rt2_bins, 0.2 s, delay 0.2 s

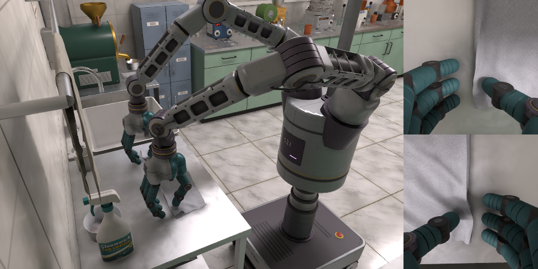R 808 -301 894, 2 0 -100, 100 0 2, 39, tips 0 -35 232, 37 33 235, 0 32 235, -37 33 234. L 813 61 894, 3 0 -100, -100 0 -3, 39, tips 0 35 232, 37 -32 234, 0 -33 234, -37 -33 235. Camera 1034 856 1695, -36 -78 -52, -91 42 0

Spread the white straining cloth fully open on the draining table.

0 130 128 128 128 128 128 205 128 128 128 128 128 128 128 128 128 128 128 128 130 128 128 128 128 128 205 128 128 128 128 128 128 128 128 128 128 128 128
